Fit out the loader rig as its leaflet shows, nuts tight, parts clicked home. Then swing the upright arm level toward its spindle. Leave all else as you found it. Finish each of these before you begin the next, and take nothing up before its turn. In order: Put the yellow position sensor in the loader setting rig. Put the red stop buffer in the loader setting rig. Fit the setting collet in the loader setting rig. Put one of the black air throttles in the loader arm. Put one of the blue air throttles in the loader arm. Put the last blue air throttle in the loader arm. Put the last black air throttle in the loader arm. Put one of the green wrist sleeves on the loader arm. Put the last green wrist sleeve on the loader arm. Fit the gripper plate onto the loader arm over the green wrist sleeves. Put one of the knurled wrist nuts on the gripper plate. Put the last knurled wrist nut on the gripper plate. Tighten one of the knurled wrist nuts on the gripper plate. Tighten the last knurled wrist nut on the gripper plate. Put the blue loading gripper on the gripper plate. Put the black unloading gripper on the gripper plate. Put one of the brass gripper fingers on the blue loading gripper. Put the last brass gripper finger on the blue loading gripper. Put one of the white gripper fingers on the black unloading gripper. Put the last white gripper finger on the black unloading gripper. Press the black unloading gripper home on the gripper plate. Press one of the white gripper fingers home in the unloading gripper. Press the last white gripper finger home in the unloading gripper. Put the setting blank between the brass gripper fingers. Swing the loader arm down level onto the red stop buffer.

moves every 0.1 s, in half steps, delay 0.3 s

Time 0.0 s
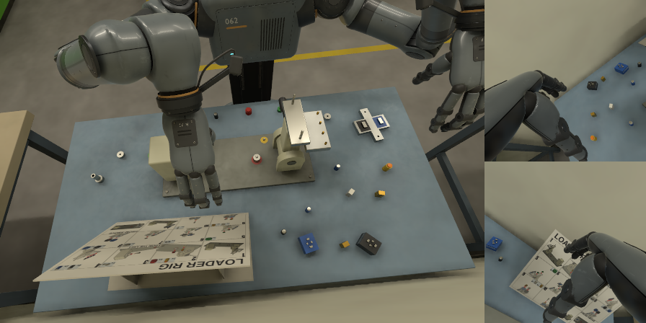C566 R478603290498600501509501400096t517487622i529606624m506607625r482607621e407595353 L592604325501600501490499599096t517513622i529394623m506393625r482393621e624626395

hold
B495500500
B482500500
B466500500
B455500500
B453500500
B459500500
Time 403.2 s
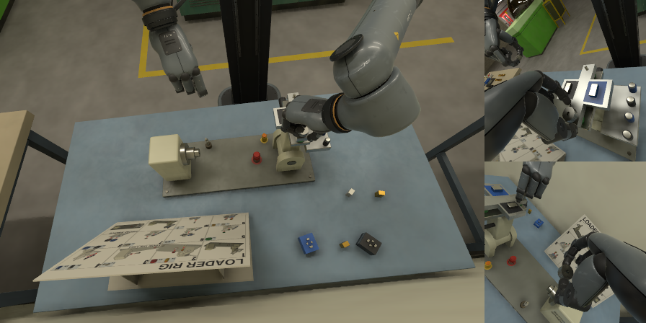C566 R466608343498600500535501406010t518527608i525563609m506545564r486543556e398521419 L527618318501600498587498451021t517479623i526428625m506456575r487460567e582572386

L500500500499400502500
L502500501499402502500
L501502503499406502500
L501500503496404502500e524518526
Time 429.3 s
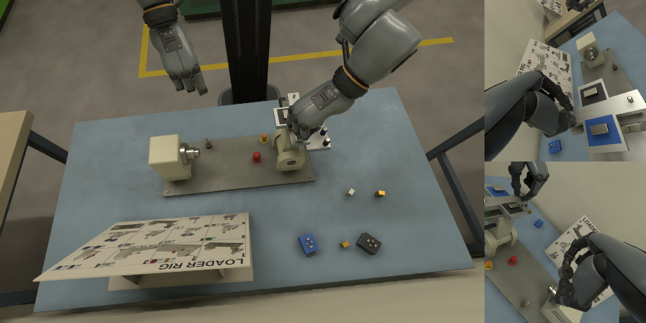C566 R467607344498600499535500406009t518528608i525563609m506545564r486543556e398521418 L528618320502600499597498526000t521466623i524444623m506455563r486457556e600571397

L496500491501588498500
R496502495 L493500492500588500500t497490497
L490500494500578500500e396474461
L490500494501560498500
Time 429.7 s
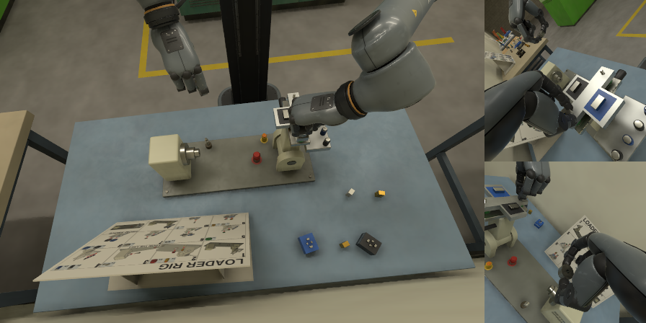C566 R467607344498600499535500406009t518528608i525563609m506545564r486543556e398521418 L529618319501600498592498462000t521465623i524443624m506455563r486457556e584572387

L489498496500538500500
hold
hold
Rt500504498 L490500497
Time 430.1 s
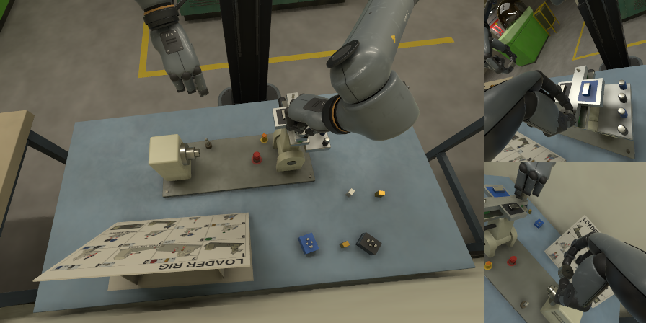C566 R467607343498600500535500406009t518528608i525563609m506545564r486543556e398521418 L528618319500600499568499427000t520464623i524443624m506455563r486457556e569568382

L490500497t499496499i500504499
R498502499 L492498498t500501500i500499500m500500501
Lt500502500i500498500
L494500499500498500500t499502500i500498500
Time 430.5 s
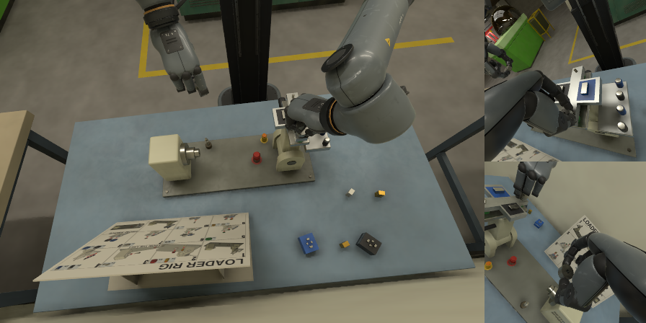C566 R467607343498600500535500406009t517528607i525563609m506545564r486543556e398521419 L528618319500600499566499425000t521464623i524443624m506455563r486457556e566568382

L494500499500480500500t499502500i500498500
L498500499500458500500t499503500i500497500r500500501
R503500499 L504500498499432502500t498509500i501491500m500501505r500501505
L505500499499412502500t496512500i501488500m500500506r500503506e609514540
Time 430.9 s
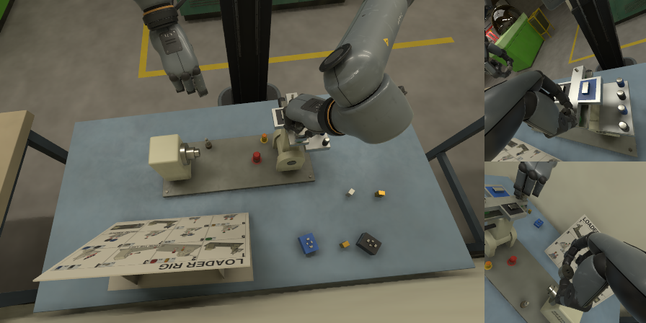C566 R466608343498600500534501406009t517528607i525563609m506545564r486543556e398521419 L527618319501600499570499428005t521468623i525439625m506455564r486457556e568568382

L505500499499402502500t497508500m500500506r500502507
L503500499499400502500i500497500m500500505r500501505
L500500500499400502500m500501505r500500504
L500500500499402502500e569480552
